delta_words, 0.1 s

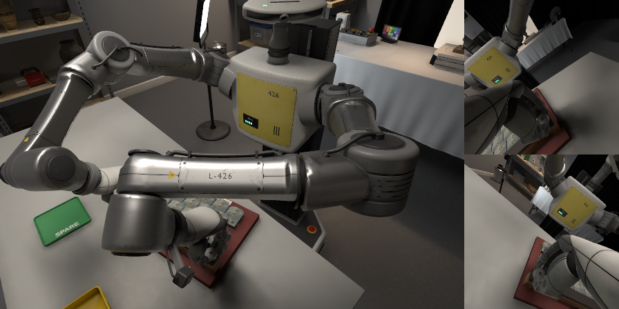R -275 507 431, -1 100 0, 66 0 75, 18, tips 16 33 134, 26 66 136, 7 68 135, -11 47 60. L -63 507 290, -1 100 1, -65 0 -76, 17, tips 16 -34 134, 26 -67 135, 7 -69 135, -12 -46 60. Base. Camera 589, -2 64 77, 100 4 0

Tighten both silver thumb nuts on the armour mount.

R away 1 cw 14 tipright 1 close 15t500513496i499493498m500494498r500500500 L away 1 cw 14 close 14t499490497i499504499m500505499r500500500 B500500500
